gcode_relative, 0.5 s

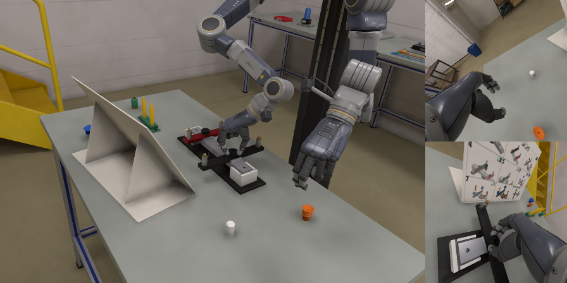R 381 75 78, 0 0 -100, 73 -68 0, 21, tips 16 27 124, 24 62 125, 6 64 126, -10 43 56, -22 42 50. L 421 399 194, 0 0 -100, -97 -24 0, 44, tips 15 -17 124, 23 -76 126, 6 -76 125, -10 -40 66, -21 -39 59. Base. Camera 962 792 635, -50 -71 -50, -83 55 5

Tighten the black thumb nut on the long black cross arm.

T1 G91 G1 X-1.2 Y0.3 Z0.5 A-0.4 B-0.1 C-39.5 S5.6
T1 M100 (thumb) -1.5 0.0 -0.1
T2 G91 G1 X0.0 Y0.0 Z0.0 A0.0 B0.0 C0.0 S44.6
